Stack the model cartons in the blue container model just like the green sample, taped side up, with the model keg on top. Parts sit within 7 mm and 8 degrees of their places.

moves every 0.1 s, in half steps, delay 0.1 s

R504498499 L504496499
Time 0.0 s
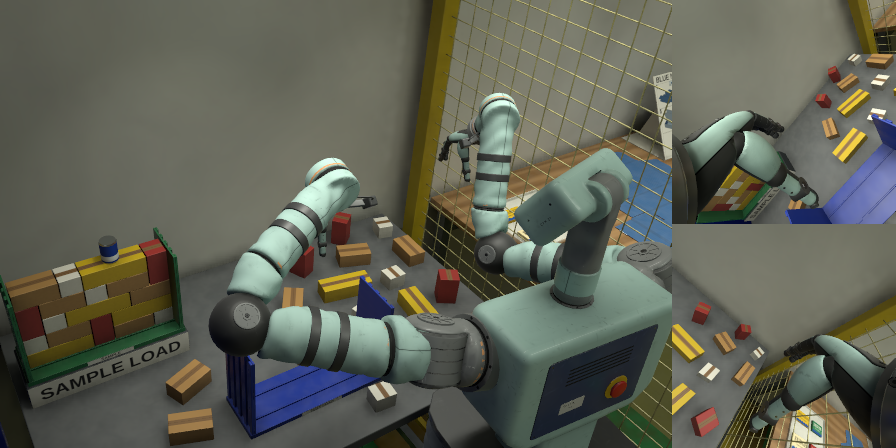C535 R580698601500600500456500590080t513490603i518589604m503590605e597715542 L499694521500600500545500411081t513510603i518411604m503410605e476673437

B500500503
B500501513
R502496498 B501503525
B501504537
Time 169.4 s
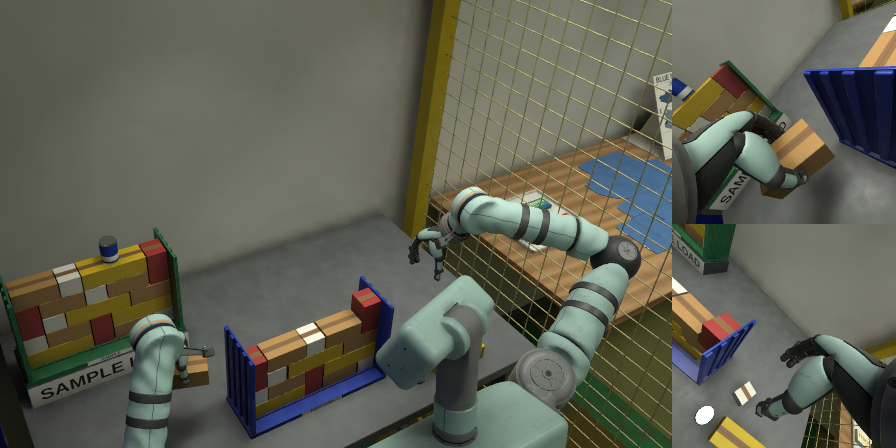C535 R560725541499599488445510583062t513502605i518577606m504577606e646695515 L440748488515599503524499403045t513489605i518432606m503432605e439762415

L511396530502482500500e482404540
L529402535502480500500e491408543
L546412540502478500500e502412549
L566426541502478500500e512420551
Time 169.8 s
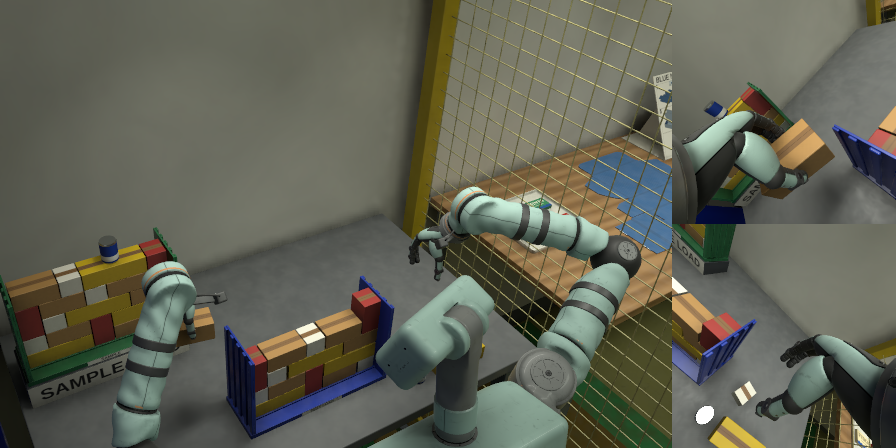C535 R560725541499599488445510583062t513502605i518577606m504577606e646695515 L444726496514599505538499407045t513489605i518432606m503432605e434740423

L583442541502480500500e520428552
L595460539502482500500e526438553
L598474532502486500500e529450549
L589496514502492500500
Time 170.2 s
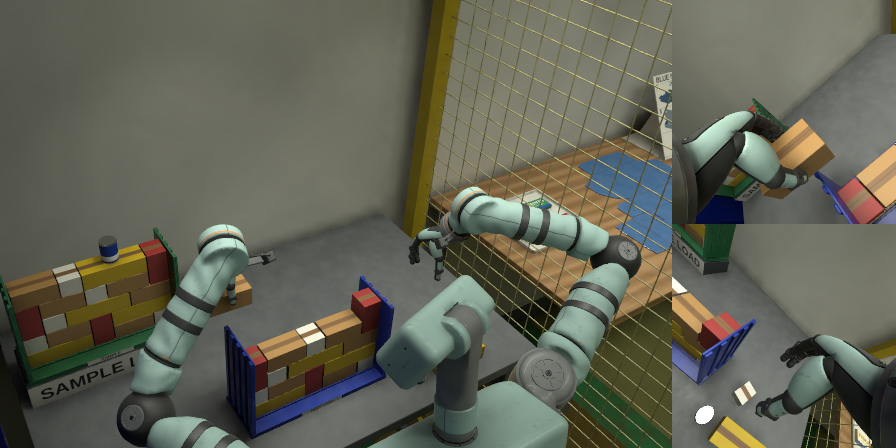C535 R560725541499599487445510583062t513502605i518577606m504577606e646695515 L462716506513599507551499414045t513489605i518432606m503432605e437722434

L572520493
L551552474
L534576463e486552484
L519580469e490562486
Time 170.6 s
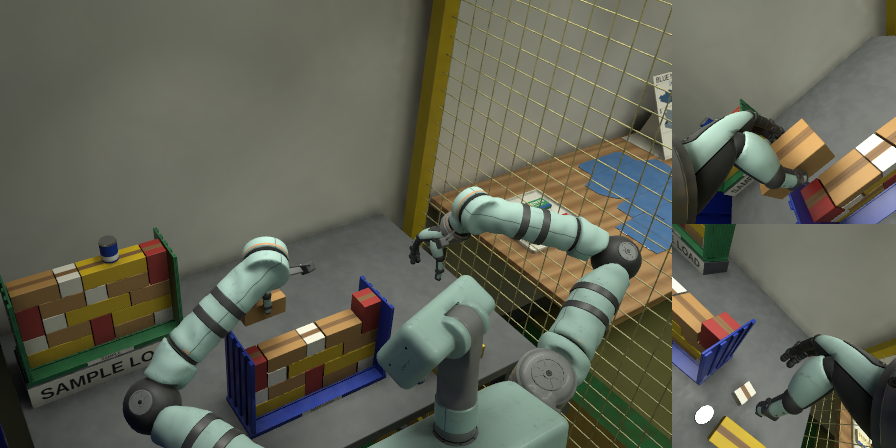C535 R561725541499599487445510583062t513502605i518577606m504577606e646695515 L476724504512599508554501416045t513489605i518432606m503432605e439719437

L511574482e494564489
L506558491
L503538494
L503518496
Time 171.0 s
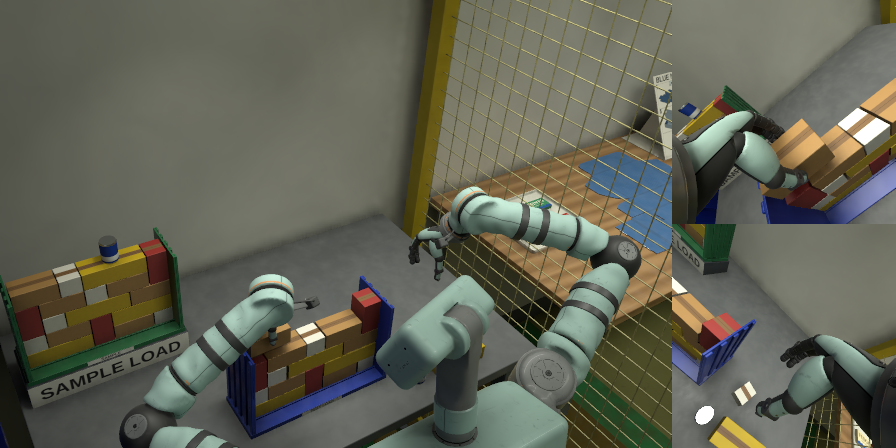C535 R560725541499599487445510583062t513502605i518577606m504577606e646695515 L478739501513599508553500415045t513489605i518432606m503432605e437731434

Lt500483498
hold
hold
L498498498
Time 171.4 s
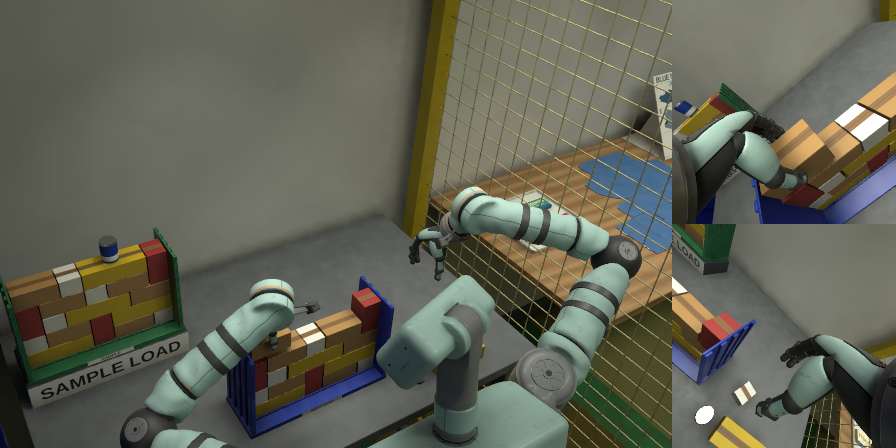C535 R560725541499599488445510583062t513502605i518577606m504577606e646695515 L479740501513599508553500415045t513490605i518432606m503432605e437733433

hold
L497500495
L491508491502502500500
L489512490
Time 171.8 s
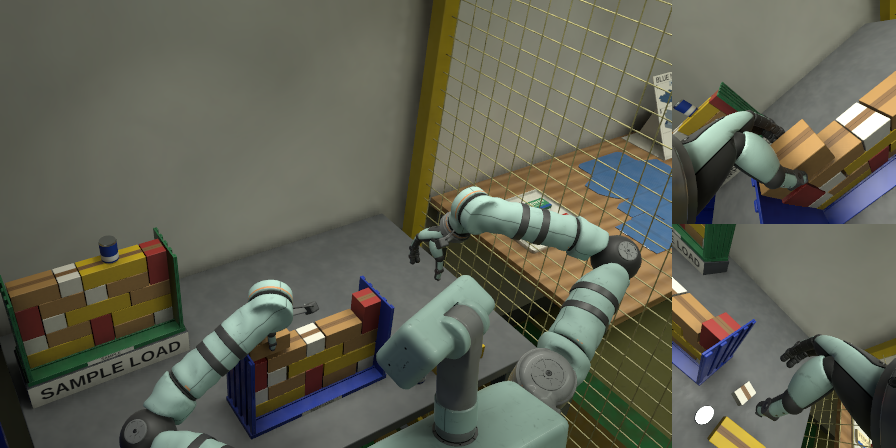C535 R560725541499599487445510583062t513502605i518577606m504577606e646695515 L478741501513599508553500415045t512490605i518432606m503432605e437734433

L493508493
L499506496t500491499i500505499m500504499
Lt499500500i500501500m500501500
L500500498t500501500i500499500m500499500
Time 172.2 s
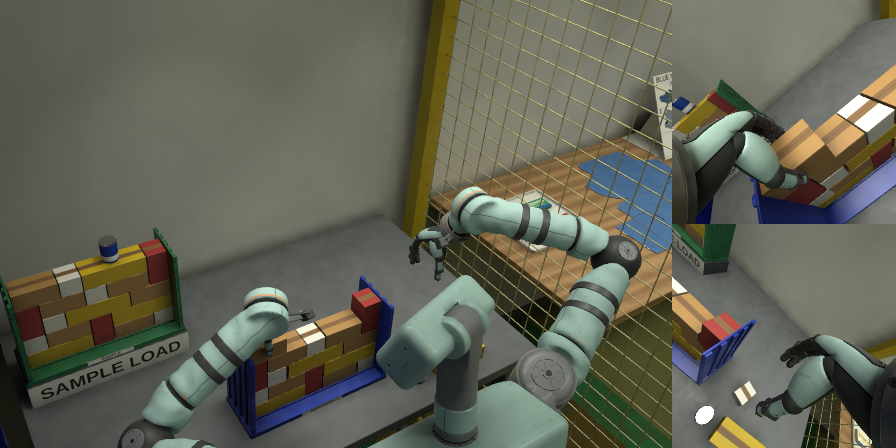C535 R560725541499599488445510583062t513502605i518577606m504577606e646695515 L477744500513599509553501415046t513490605i518432605m503432605e437737431

Lt500501500i500498500m500498500
Lt500502500i500498500m500497500
Lt500502500i500497500m500497500
Lt500507500i500493500m500494500
Lt500506500i500494500
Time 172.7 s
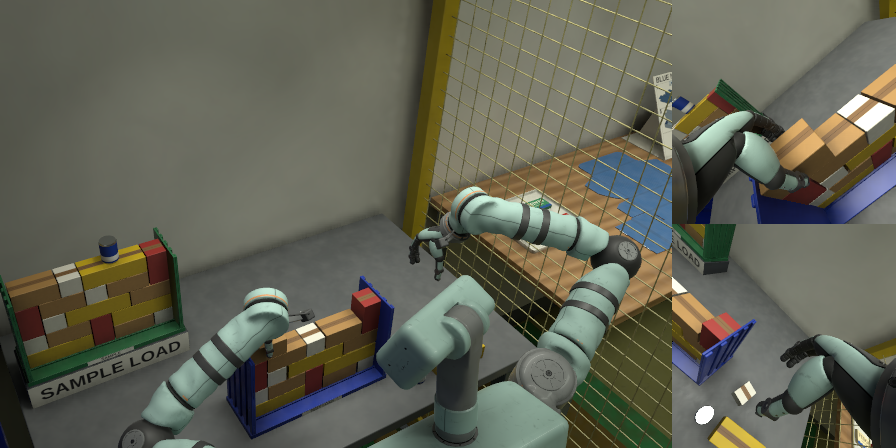C535 R560725541499599487445510583062t513502605i518577606m504577606e646695515 L477744500513599509553501415052t513493605i518429606m503428605e437737431

Lt500504500
R503504496t500499500 L501488496
R515524496498500500500 L501464496e501482508
R527544496 L495444495
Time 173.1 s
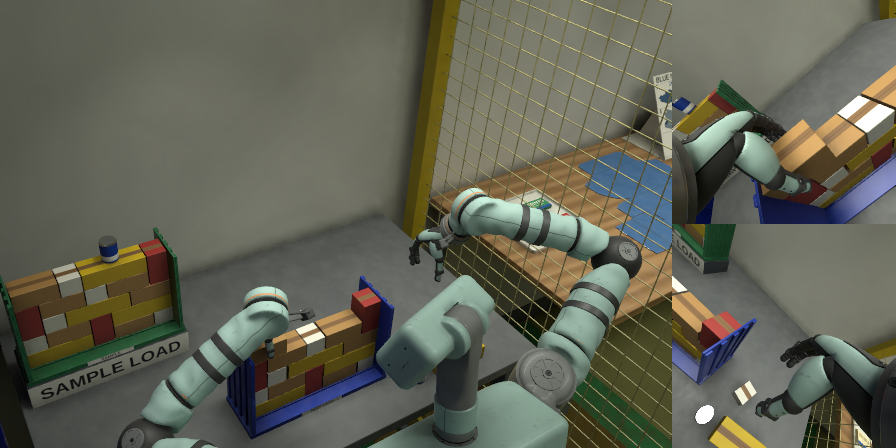C535 R561726541499599487445510583062t513502605i518577606m504577606e646695515 L477742500513599509553501415062t513498605i518424606m503424605e437737431

R539564496496500501500 L482436489
R545576495494498501500 L463440476500500502500
R545580495494498501500 L441452464497500504500e482480461
R545580495492500499500 L422466457497500506500e480496448
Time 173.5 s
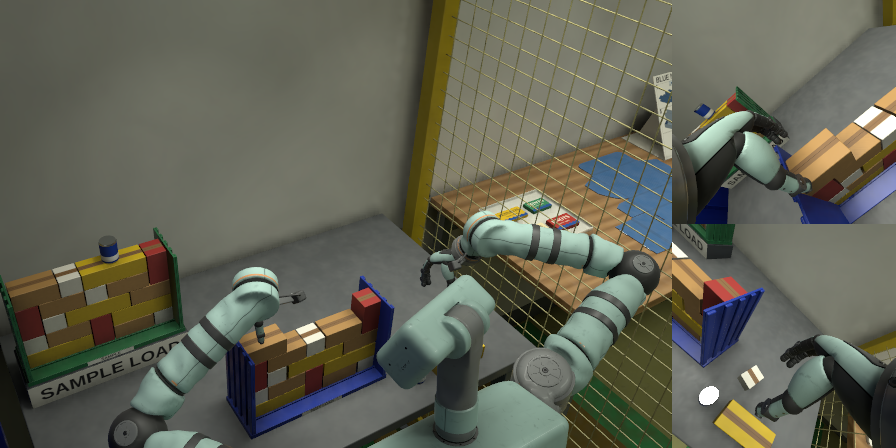C535 R570742540499599484444513582063t513501605i518577606m504577606e654700510 L471730496512599508552501415062t513498605i518424606m503424605e435727428

R545580495492500499500 L414480454497500506500e481506442
R545580497492498501500 L418488455495498505500e484510447
R543578497492498501500 L429490460495498505500
R541572498494500501500 L442492469497500506500
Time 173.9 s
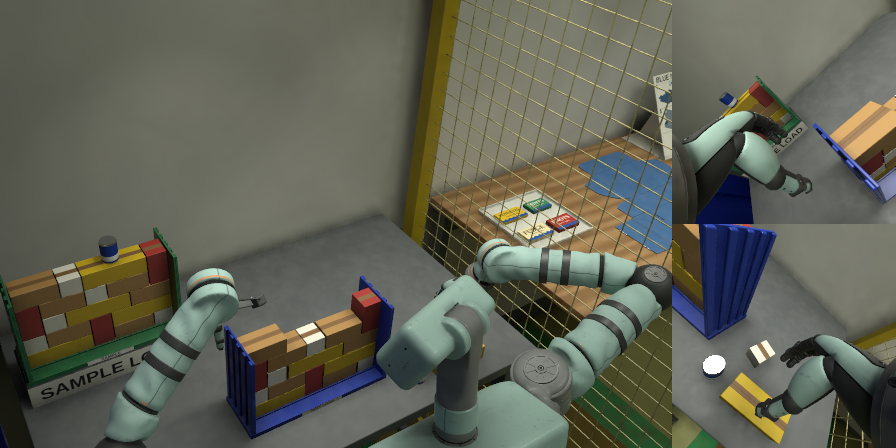C535 R580761540499597477443518580063t513501605i518577606m504577606e661702503 L453726486508599506553500415062t513498605i518424606m503424605e431728416

R533564497496500499500 L457494477
R523554498498500500500 L472496483
R512540498 L487496490
R507526497 L497498495
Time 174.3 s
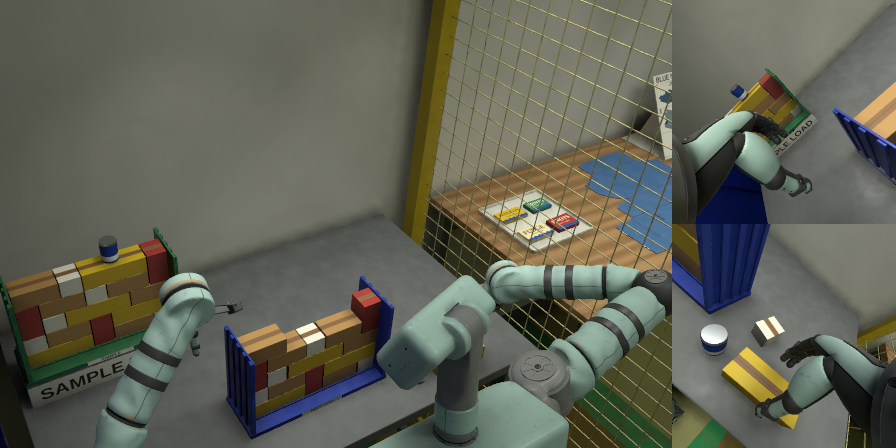C535 R586775540499597474443520580063t513501605i518577606m504577606e663704501 L444725482507600505552501415062t513498605i518424606m503424605e429729409

R502512498 L500498498
R500500498500500500500
hold
R500496498
R500502498
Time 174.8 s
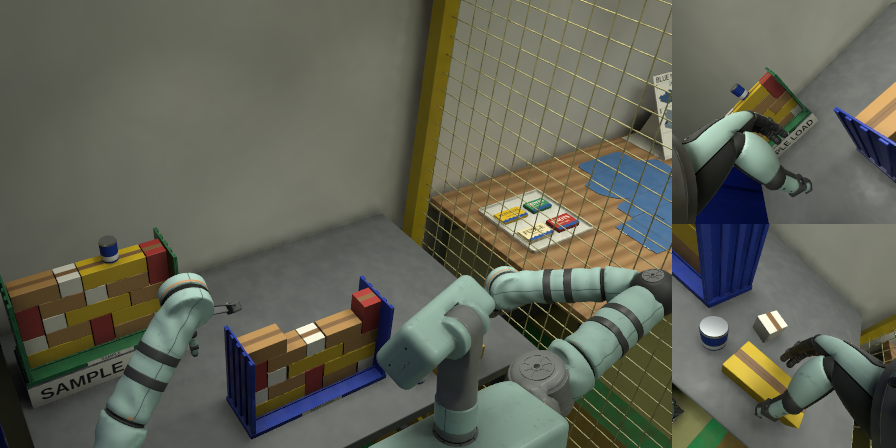C535 R586778540499597474443521580063t513501605i518577606m504577606e663704502 L444725482506600505553500415062t513498605i518424606m503424605e429729408

R500516498
R500530500t500503500i500497500m500496500
R500534500t500509500i500492500m500491500
R500532498t500511500i500489500m500488500
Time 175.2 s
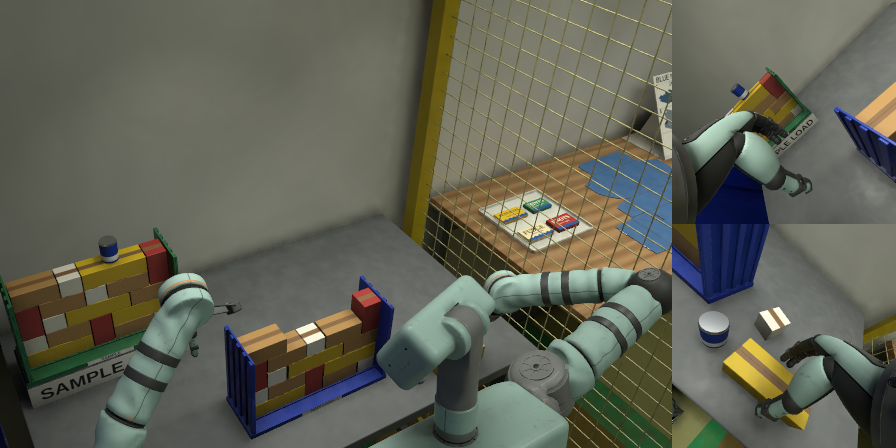C535 R586782540499597474443521580062t513501605i518576606m504576606e662705504 L444725482506600505553501415062t513498605i518424606m503424605e429729408

R500522498t500511500i500489500m500488500
R503512496t500501500m500501500
Rt500505500i500499500m500499499
Rt500512499i499496499m500497499
